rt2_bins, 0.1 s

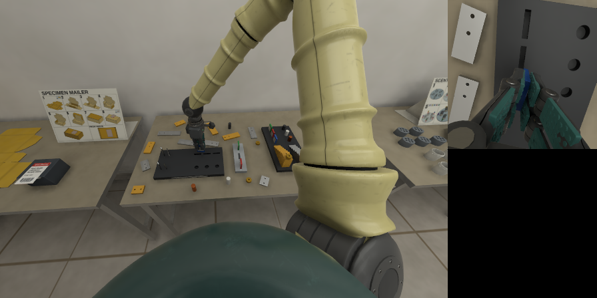R 658 -182 90, 0 -1 -100, -83 56 0, 7. Base. Head -28 47. Camera 121 -38 653, 60 -32 -73, -47 -88 0

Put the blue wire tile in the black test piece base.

0 131 134 125 128 128 139 255 128 128 128 128 128
